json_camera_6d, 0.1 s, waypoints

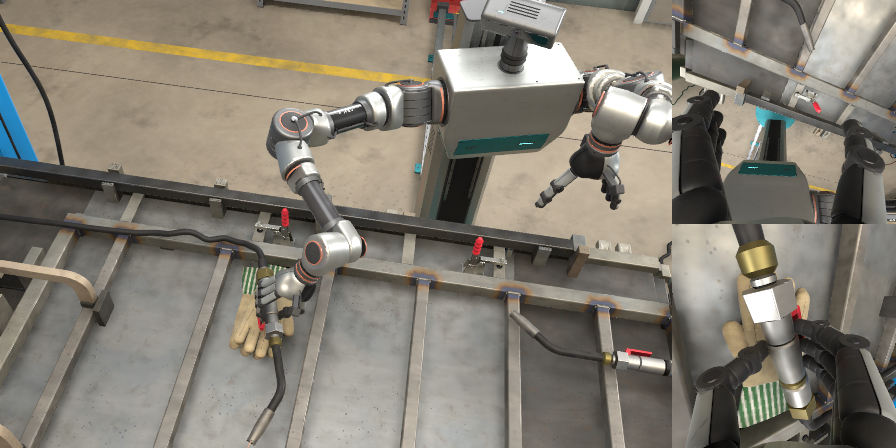R -147 199 1517, -54 61 58, -84 -36 -40, 29, tips 0 -24 145, 23 18 146, 0 23 147, -23 26 147. L 497 -53 1362, -4 63 77, -99 9 -12, 126, tips 0 76 145, 23 -74 147, 0 -74 147, -23 -74 147. Base. Camera 1385, 4 -63 -77
{"right": {"position": [-0.147, 0.199, 1.517], "rotation": [0.034, 0.704, -0.709, -0.842, -0.363, -0.400], "gripper": 0.029, "thumb": [0.000, -0.024, 0.145], "index": [0.023, 0.018, 0.146], "middle": [0.000, 0.023, 0.147], "ring": [-0.023, 0.026, 0.147]}, "left": {"position": [0.497, -0.053, 1.362], "rotation": [0.147, 0.768, -0.624, -0.989, 0.092, -0.120], "gripper": 0.126, "thumb": [0.000, 0.076, 0.145], "index": [0.023, -0.074, 0.147], "middle": [0.000, -0.074, 0.147], "ring": [-0.023, -0.074, 0.147]}, "base": [0.000, 0.000, 0.000]}

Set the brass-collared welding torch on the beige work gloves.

{"right": {"position": [-0.151, 0.201, 1.517], "rotation": [-0.002, 0.694, -0.720, -0.819, -0.414, -0.396], "gripper": 0.013, "thumb": [0.000, 0.005, 0.132], "index": [0.023, 0.010, 0.144], "middle": [0.000, 0.006, 0.141], "ring": [-0.023, 0.001, 0.138]}, "left": {"position": [0.498, -0.054, 1.363], "rotation": [0.147, 0.767, -0.624, -0.988, 0.091, -0.121], "gripper": 0.126, "thumb": [0.000, 0.076, 0.145], "index": [0.023, -0.074, 0.147], "middle": [0.000, -0.074, 0.147], "ring": [-0.023, -0.074, 0.147]}, "base": [0.000, 0.000, 0.000]}
